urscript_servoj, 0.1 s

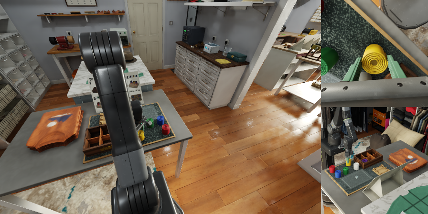R joints 0 38 110 0 32 -45, 435 -68 72, 0 0 -100, -70 71 0, 55. Torso joints 472. Base. Camera -88 -28 728, 72 -25 -65, -33 -94 0
servoj([0.0053, 0.6631, 1.9179, -0.0033, 0.5610, -0.7816])
rq_move(129)
set_torso([0.472])
set_base([0.000, 0.000, 0.0000])

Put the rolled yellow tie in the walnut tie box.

servoj([0.0043, 0.6172, 1.9131, -0.0029, 0.6147, -0.7809])
rq_move(151)
set_base([0.000, 0.000, 0.0002])
